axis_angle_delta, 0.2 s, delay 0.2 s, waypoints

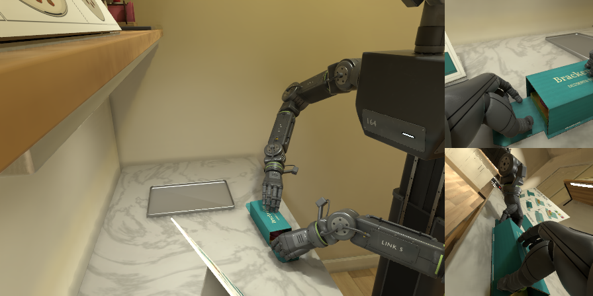R 347 -176 865, 30 35 -89, 36 82 44, 66, tips 15 2 105, 17 81 106, 3 80 105, -10 82 102, -23 82 89. L 393 -37 831, -3 -58 -81, -100 7 -2, 15, tips 16 -21 103, 14 -62 104, 5 -37 61, -8 -34 54, -18 -33 49. Base. Camera 768 563 1408, -30 -88 -37, -94 33 -2

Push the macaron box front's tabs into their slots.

right position: 0.3 -0.1 -0.1; rotation: -0.06 0.03 1.00 1.0; gripper: 6.9; thumb: -0.2 -0.3 -0.1; index: 0.0 -0.2 0.1; middle: 0.0 0.1 0.0; ring: 0.0 0.0 0.0; little: 0.0 0.0 0.0
left position: -0.2 0.0 -1.0; rotation: 0.56 0.72 -0.41 1.2; gripper: 2.2; thumb: -0.3 0.4 0.1; index: -0.2 -0.1 0.1; middle: 0.0 0.0 -0.1; little: 0.0 0.0 0.0
